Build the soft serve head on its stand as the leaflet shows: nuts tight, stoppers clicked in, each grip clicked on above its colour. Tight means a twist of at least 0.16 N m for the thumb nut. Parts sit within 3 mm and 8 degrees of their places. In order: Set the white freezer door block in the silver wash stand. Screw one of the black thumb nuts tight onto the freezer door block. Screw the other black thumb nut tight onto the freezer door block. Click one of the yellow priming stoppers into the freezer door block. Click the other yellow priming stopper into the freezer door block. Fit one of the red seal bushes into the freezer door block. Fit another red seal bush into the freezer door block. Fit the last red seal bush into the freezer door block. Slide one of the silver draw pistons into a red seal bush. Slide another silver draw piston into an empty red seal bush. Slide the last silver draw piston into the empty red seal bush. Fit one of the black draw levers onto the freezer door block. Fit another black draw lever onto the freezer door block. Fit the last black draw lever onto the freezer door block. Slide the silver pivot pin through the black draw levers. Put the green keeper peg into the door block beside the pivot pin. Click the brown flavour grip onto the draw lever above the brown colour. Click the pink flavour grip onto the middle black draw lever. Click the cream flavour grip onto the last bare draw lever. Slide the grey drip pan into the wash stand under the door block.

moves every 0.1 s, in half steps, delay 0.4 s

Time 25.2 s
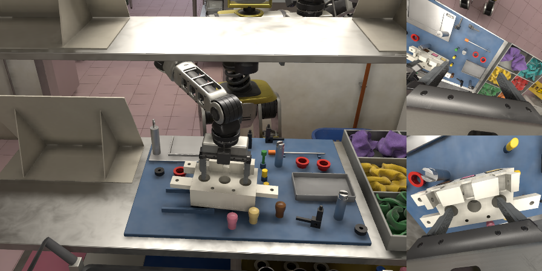C533 R513665457500600506599501484100e478602516 L568602505500600500599500515110e620568551

R498510502
hold
hold
hold
R500498498502500500460
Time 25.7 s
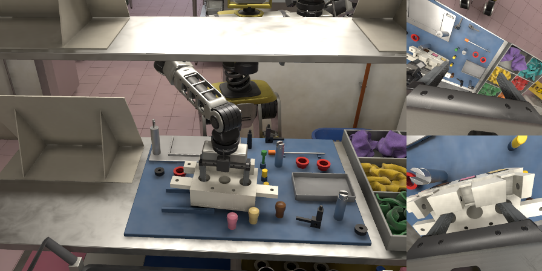C533 R513671458500600506599501483100e478604516 L568602505500600500599500515110e620568551

R500498498502500500460
R502500500500500500460
R500500500500500500490
R500500500500502500490
R500500500500500500490
hold
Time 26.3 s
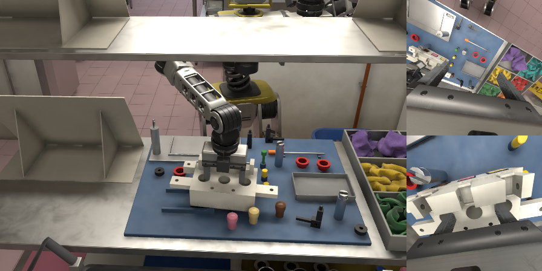C533 R513671457500600506599501483078e478604516 L568602505500600500599500515110e620568551

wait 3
R500494500
R500488500
R500476500
R500464500
R502454500
R502448502
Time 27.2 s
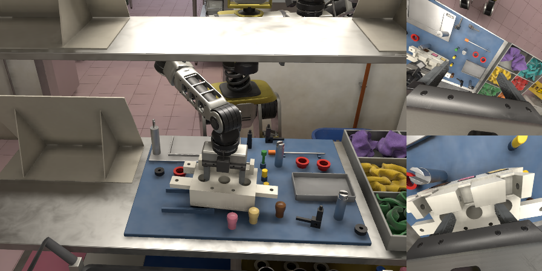C533 R513671457500600506599501483078e478604516 L568603505500600500599500515110e620568551

R500446500498500500500
R498450502496500500500
R496450502496498500500
R494446504496498500500
R492444508496498500500
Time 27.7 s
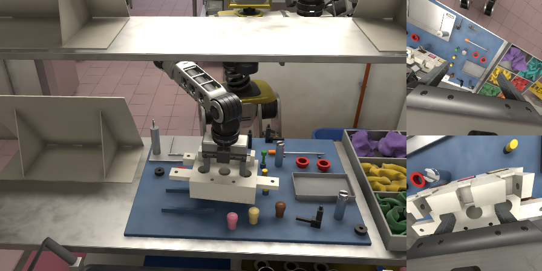C533 R513661457500600506599501484078e477599517 L568602504500600500599500515110e620568551

R488446514496496500500
R481458523
R473470533498496500500
R469484539e441478522
R467490543500496500500e441482524
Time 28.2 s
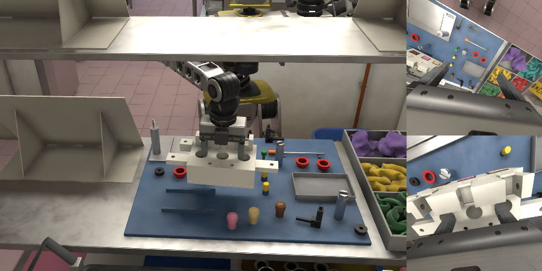C533 R511650458500600502599500485078e474594518 L568603504500600500599500515110e620568551

R464492547e443488526
R462492549502496500500e443492530
R462490547502496500500e447494530
R464490547502496500500e449496530
R468492549e451498532
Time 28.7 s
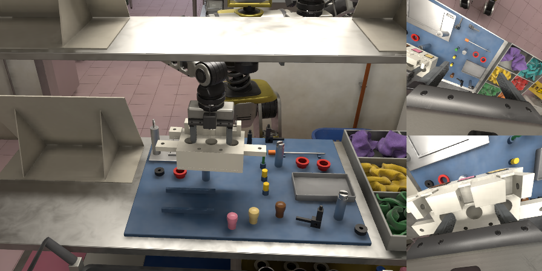C533 R503646469500600500599500489078e457588525 L568603504500600500599500516110e620568550

R470492551500496500500e453498533
R478494553e459500533
R486494554e465500529
R494494556e471500525
R500492558e473498525
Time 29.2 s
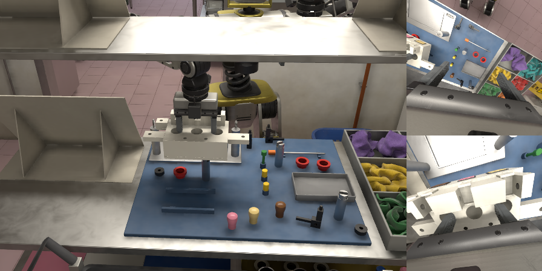C533 R493646482500600500600500492078e443587533 L568603504500600500599500515110e620568550

R502492558e477498523
R504492558e479500521
R504492558e479500521
R502494558502498500500e479502521
R502494554e481502519
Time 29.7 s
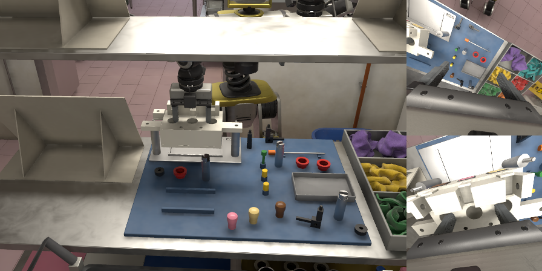C533 R492646496500600499600500493078e435588541 L568603505500600500599500515110e620568551

R502494550e485502518
R503494536e490500514
R501498524e494502508
R502502512e498502502
R502504504
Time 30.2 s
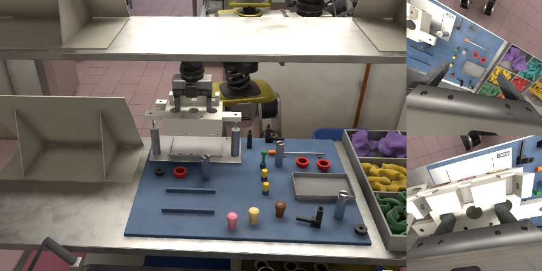C533 R492646511500600500600500494078e429589546 L568603505500600500599500516110e620568550

hold
hold
hold
R502496502
R502500502
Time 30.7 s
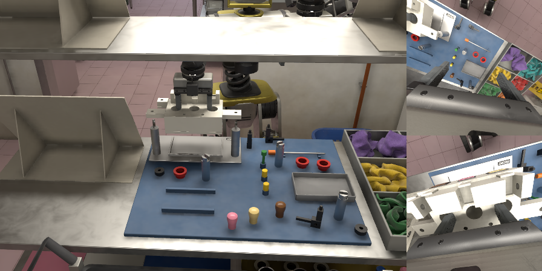C533 R493648514500600500600500494078e429590547 L568603505500600500599500515110e620568551

R502506502
R502506502
R502504502
R502500502
hold
hold
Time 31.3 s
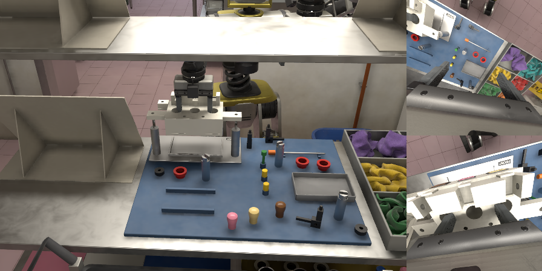C533 R493650514500600500600500494078e429590546 L568603505500600500599500515110e620568551

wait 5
R500496502
R500500502
R500502502
R500500500
R500500500
R500500500
